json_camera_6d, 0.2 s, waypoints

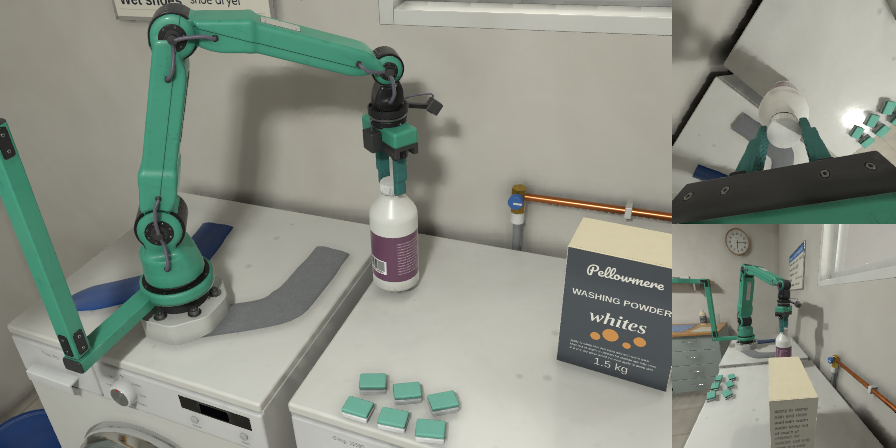R 102 -75 1240, 9 85 52, 47 43 -77, 43. Camera 823, -9 -85 -52
{"arm": {"position": [0.102, -0.075, 1.240], "rotation": [0.878, -0.315, 0.359, 0.469, 0.426, -0.774], "gripper": 0.043}}

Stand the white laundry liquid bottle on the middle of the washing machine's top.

{"arm": {"position": [0.137, -0.067, 1.203], "rotation": [0.915, -0.278, 0.293, 0.394, 0.451, -0.801], "gripper": 0.033}}
